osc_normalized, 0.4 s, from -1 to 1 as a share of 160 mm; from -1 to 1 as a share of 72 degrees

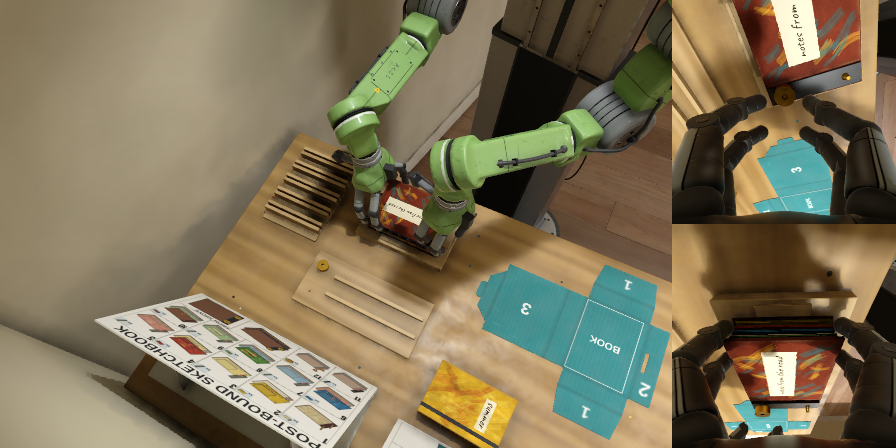R 361 -96 44, -5 23 -97, -98 -22 0, 99, tips 19 -58 147, 18 57 147, -18 61 146, -18 -62 146. L 371 58 93, 0 0 -100, -99 10 0, 34, tips 19 25 147, 18 -25 147, -18 -25 146, -18 25 147. Base. Camera 779 252 1014, -28 -36 -89, -66 75 -9

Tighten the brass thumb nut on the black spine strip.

[0.004, -0.007, -0.018, 0.000, 0.000, 0.000, -0.65, 0.001, -0.013, 0.004, 0.000, 0.019, 0.000, 0.000, 0.018, 0.003, 0.000, -0.013, 0.001, 0.000, 0.000, 0.000, 0.000, 0.000, 0.000, 0.46, 0.000, 0.000, 0.000, 0.000, 0.000, 0.000, 0.000, 0.000, 0.000, 0.000, 0.000, 0.000, 0.000, 0.000, 0.000]
